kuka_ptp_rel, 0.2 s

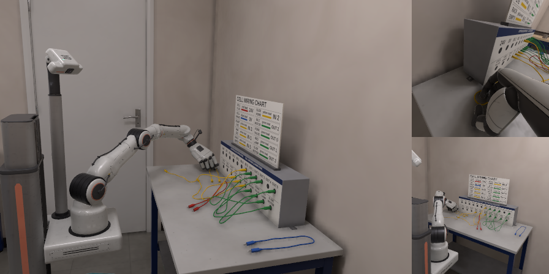R joints -39 56 43 -72 92 100, 787 378 0, 40 13 -91, 32 -95 0, 9, tips 25 45 154, 25 89 157, 9 62 105, -14 57 94, -30 55 84. Torso joints 284. Base. Camera 66 -1282 573, 37 91 -20, 93 -37 4

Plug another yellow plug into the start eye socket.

PTP_REL {A1 0.05, A2 0.32, A3 -0.04, A4 0.08, A5 -0.29, A6 0.28}
GRIP(9.2)
